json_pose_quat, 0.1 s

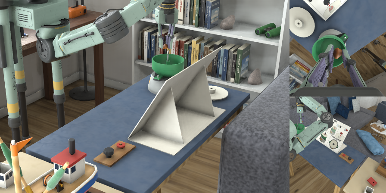R 571 296 226, -1 -1 -100, -65 -76 1, 21. Base. Camera 1509 -1378 862, -48 77 -42, 85 53 1
{"arm": {"position": [0.571, 0.296, 0.226], "rotation": [0.007, 0.939, -0.344, -0.003], "gripper": 0.021}, "base": [0.000, 0.000, 0.000]}

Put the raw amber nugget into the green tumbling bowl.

{"arm": {"position": [0.582, 0.324, 0.206], "rotation": [0.002, 0.939, -0.344, 0.000], "gripper": 0.000}}
